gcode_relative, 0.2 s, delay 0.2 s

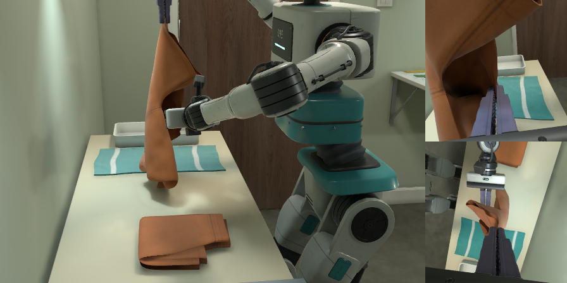R 446 -7 1225, 0 0 -100, 100 8 0, 3. L 408 -42 949, 14 -94 -31, -99 -14 0, 4. Base. Camera 512 1385 1344, -13 -94 -30, -99 13 0

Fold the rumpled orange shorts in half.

T1 G91 G1 X-0.5 Y-1.0 Z2.4 A0.0 B0.0 C-6.7 S1.3
T2 G91 G1 X-0.4 Y2.0 Z1.8 A0.0 B0.0 C0.0 S6.0
